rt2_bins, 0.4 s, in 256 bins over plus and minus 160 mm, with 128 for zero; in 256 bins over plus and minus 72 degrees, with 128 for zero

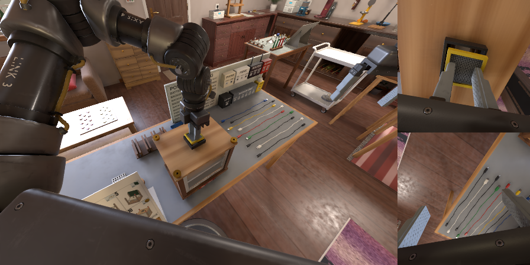R 520 -361 1232, 0 0 -100, 0 100 0, 110. L 433 98 1066, -10 0 -100, -70 -71 6, 27. Base. Head 12 50. Camera 125 15 1454, 63 13 -77, 21 -98 0

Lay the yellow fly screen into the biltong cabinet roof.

0 128 128 128 128 128 128 0 128 128 122 128 128 128 185 128 128 128 128 128
